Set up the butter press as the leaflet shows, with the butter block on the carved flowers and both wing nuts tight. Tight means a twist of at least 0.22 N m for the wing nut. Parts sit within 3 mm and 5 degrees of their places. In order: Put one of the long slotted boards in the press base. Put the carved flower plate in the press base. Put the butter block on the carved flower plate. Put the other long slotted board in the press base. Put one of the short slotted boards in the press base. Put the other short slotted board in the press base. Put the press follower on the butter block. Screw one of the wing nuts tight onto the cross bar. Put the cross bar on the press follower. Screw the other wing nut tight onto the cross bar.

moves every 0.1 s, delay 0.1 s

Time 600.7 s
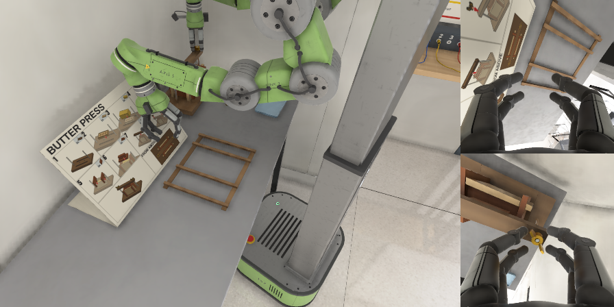C546 R465658560500600500493500600027t519479646i518522646m482520646r482477646e531590519 L452660428526596489597474497046t518530646i518469647m482469646r482531646e508605412

Rt500504500i500496500m500495500r500504500
Rt500504500i500496500m500495500r500504500
Rt500499500i500496500m500501500r500504500
Rt500499500i500496501m500501500r500504501
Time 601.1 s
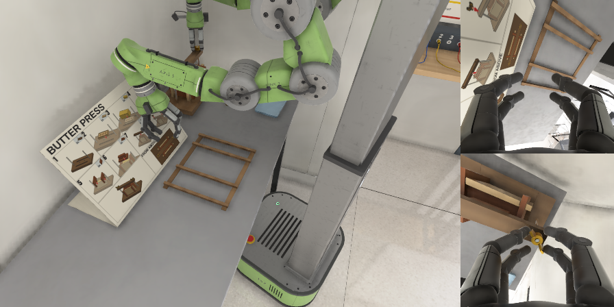C546 R466658560500600500493500600019t519483647i518517646m482517647r482482646e531590519 L452660428526596489597474497046t518530646i518469647m482469646r482531646e508605412

Ri500496501r500504501
Ri500496500r500505500
Ri500494500r500506500
Ri500494500r500506500
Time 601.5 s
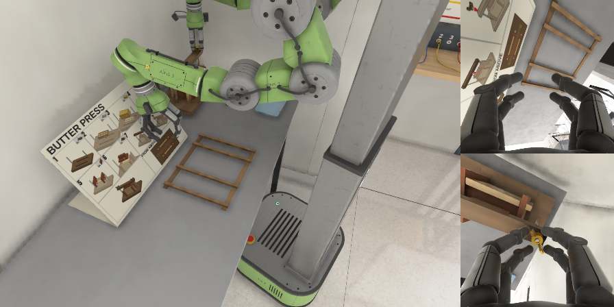C546 R465658560500600500493500600016t519481647i518513647m482518647r482487647e531590519 L451660428526596489597474497046t518530646i518469647m482469646r482531646e508605412

Ri500495500r500506500
Ri500494500r500506500
Rt500507498i500491496m500490497r500509496
Rt500520492i500474485m500472487r500525485
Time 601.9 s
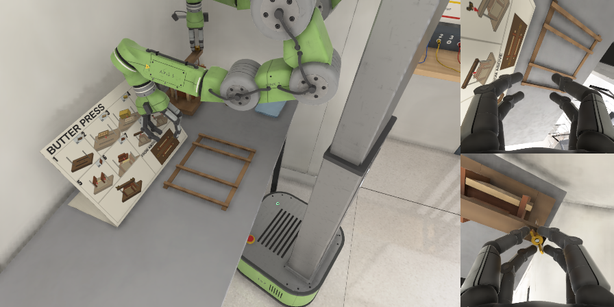C546 R465658560500600500493500600009t519482647i518506647m482518647r482494647e531590519 L452660428526596489597474497046t518530646i518469647m482469646r482531646e508605412

Rt500501500i500499500m500498500r500501500
Rt500510496i500484492m500483493r500516492
Rt500522489i500469479m500468482r500531479
Rt500529482i500461467m500459471r500540467
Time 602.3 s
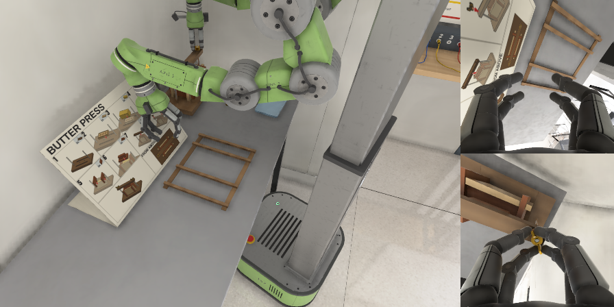C546 R466658560500600500493500600000t519486646i518501645m482513646r482498645e531590519 L452660428526596489597474497046t518530646i518469647m482469646r482531646e508605412

R501498499500501500500
R501498499500507500500t500527483i500462468m500460472r500538468
R501499499500517500500t500526484
R501499499500533500500
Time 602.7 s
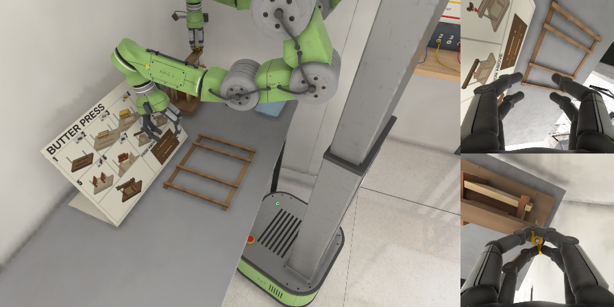C546 R466658560500600500505500600000t518488645i518501645m482512645r482499645e531591519 L452660428526596489597474497046t518530646i518469647m482469646r482531646e508605412

R501499499500546500500
R501499499500552500500
R501499499500554500500
R501499499500555501500
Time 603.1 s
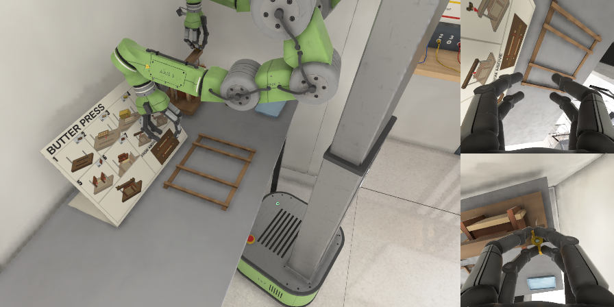C546 R466658559500600500570500572000t518488645i518501645m482512645r482499645e531594519 L452660428526596489597474497046t518530646i518469647m482469646r482531646e508605412

R501499499501554500500
R501499500500554500500
R501499500500554500500
R501499500500554500500
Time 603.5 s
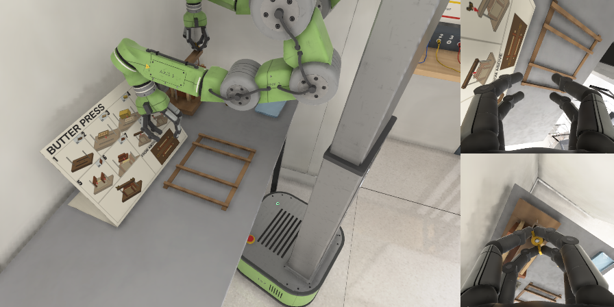C546 R465658559500600500600500500000t518488645i518501645m482512645r482499645e531597519 L452660428526596489597474497046t518530646i518469647m482469646r482531646e508605412

R501499500501554500500
R501499500500554500500
R502499500500554500500
R502499500500554500500
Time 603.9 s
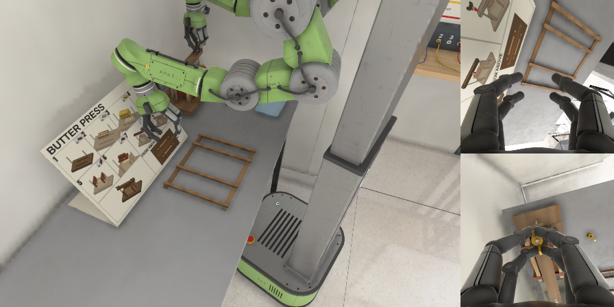C546 R465658559501600500570499429000t518488645i518501645m482512645r482499645e530599519 L451660428526596489597474497046t518530646i518469647m482469646r482531646e508605412

R502498500501554500500
R502498499501554500500
R502499499500554500500
R502499500500554500500
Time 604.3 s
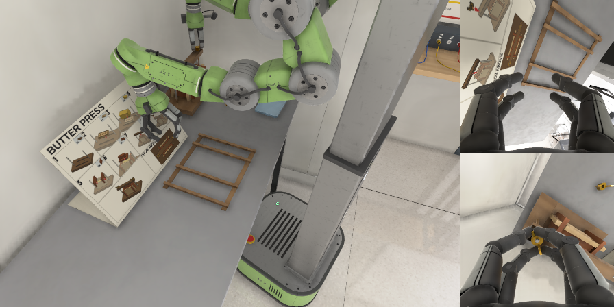C546 R464658559501600500499500400000t518487645i518501645m482512645r482499645e530601519 L451660428526596489597474497046t518530646i518469647m482469646r482531646e508605411

R502498500500554500500
R502498499500554500500
R502499499500550500500
R502499499500532500500
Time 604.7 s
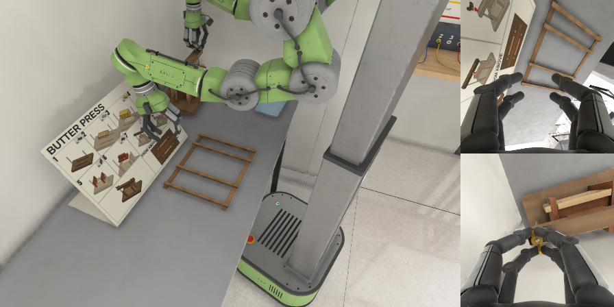C546 R464658560500600500429500429000t518488645i518501645m482512645r482499645e530603519 L451660428526596489597474497046t518530646i518469647m482469646r482531646e508605411

hold
R502498499500502500500
hold
R502498499500503500500
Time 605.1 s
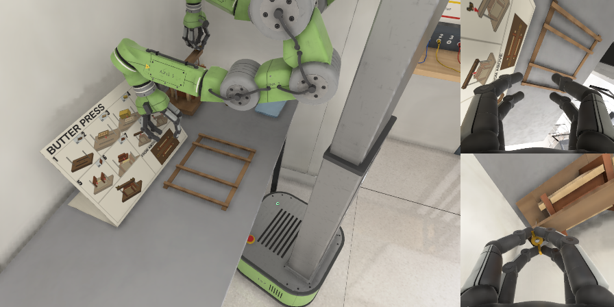C546 R464658560500600500422500438000t518488645i518501645m482512645r482499645e530603519 L451660428526596489597474497046t518530646i518469647m482469646r482531646e508605411

R502498499500519500500
R502498499500537500500
R502498499500546500500
R502498499500549500500
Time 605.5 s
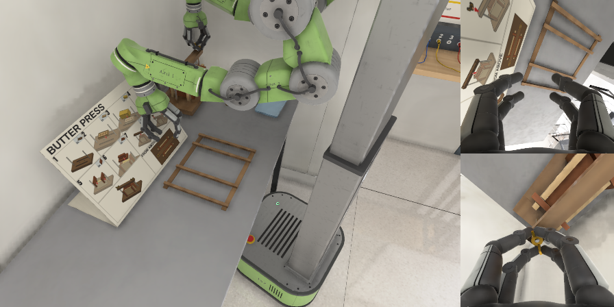C546 R464658560500600500403500478000t518488645i518501645m482512645r482499645e530604519 L451660428526596489597474497046t518530646i518469647m482469646r482531646e508605411

R502498499500549500500
R502498499500548500500
R501498499500548500500
R501498499500549500500
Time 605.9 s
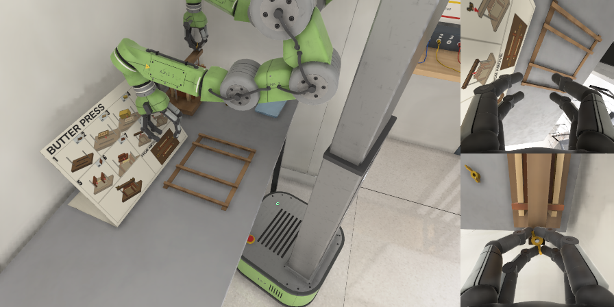C546 R465658560500600500411500547000t518488645i518501645m482512645r482499645e530605519 L451660428526596489597474497046t518530646i518469647m482469646r482531646e508605411

R501498499500549500500
R501498499500545500500
R501498499500528501500
R501498499500511501500t500526485i499461467r499539467
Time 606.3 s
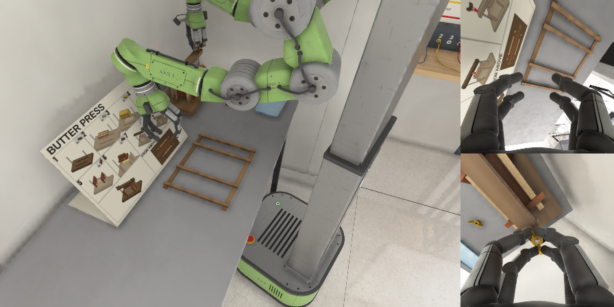C546 R465658560500600500453500588000t518488645i518501645m482512645r482499645e530605519 L452660428526596489597474497046t518530646i518469647m482469646r482531646e508605412

R501498499500502500500
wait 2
Rt500514494i500478486m500478489r500522486
Rt501500500i500499500m500499500r500501500
Rt500499500i500501500m500501500r500499500
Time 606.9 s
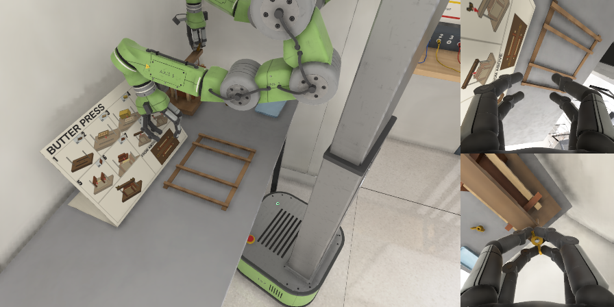C546 R465658560500600500455500589000t518487645i518502645m482513646r482498645e530605519 L452660428526596489597474497046t518530646i518469647m482469646r482531646e508605412

Rt500499500i500501500m500501500r500499500
Rt500499499i500501499m500501499r500499499
Rt500498499i500502499m500502499r500498499
Rt500490500i500514500m500509500r500486500
Rt500484501i500524501m500514501r500475501
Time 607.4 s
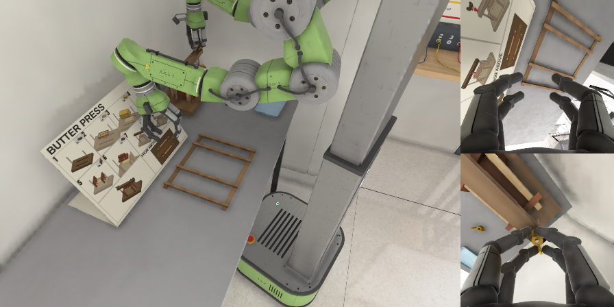C546 R465658560500600500455500589006t518483645i518505645m482516645r482495645e530605519 L451660428526596489597474497046t518530646i518469647m482469646r482531646e508605412

Ri500522502m500513501
Rt500493501i500514501m500507500r500486501
Rt500500501
hold
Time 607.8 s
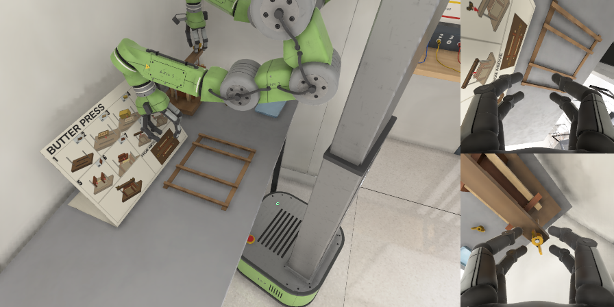C546 R465658560500600500455500589043t518469646i518528647m482529646r482472646e530605519 L452660428526596489597474497046t518530646i518469647m482469646r482531646e508605412

R502499499500488500500i500501500
R502499499500467500500
R502499500500452500500
R501499500500447500500
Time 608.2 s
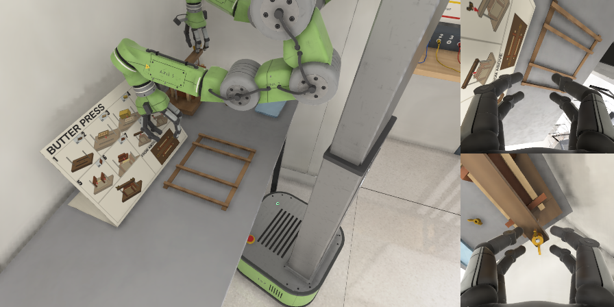C546 R465658560500600500430500571043t518470647i518529647m482529646r482471646e530605519 L451660428526596489597474497046t518530646i518469647m482469646r482531646e508605412

R501499500500447500500
R502500499500447500500
R502499499500446500500
R501499500500446500500
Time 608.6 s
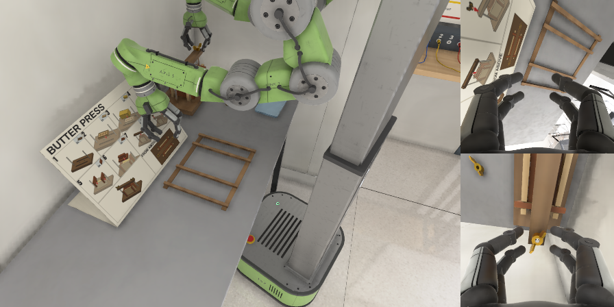C546 R465658560500600500400500501043t518471647i518529647m482529646r482471646e530604519 L451660428526596489597474497046t518530646i518469647m482469646r482531646e508605412

R501499500500446500500
R501499499500447500500
R501499499500447500500
R501499499500447500500
